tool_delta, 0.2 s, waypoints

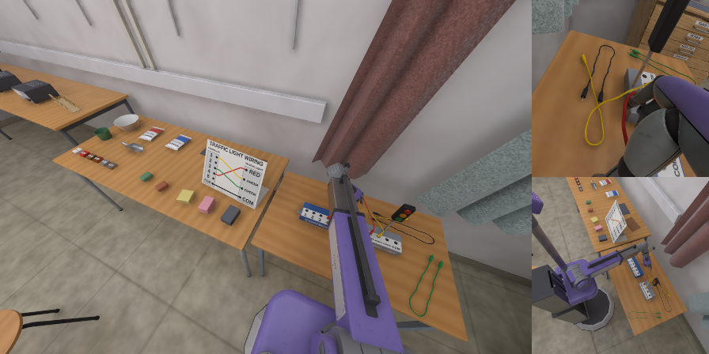R 462 782 544, 23 94 25, 73 0 -68, 57, tips 15 -4 122, 16 99 120, 6 36 87, -9 32 78, -18 32 70. Base. Head 23 49. Camera 926, 0 75 66, 100 0 0

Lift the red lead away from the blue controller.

R502500494500500500501t500500500i500500500m500500500r500500500l500501500 B500500500 E500500
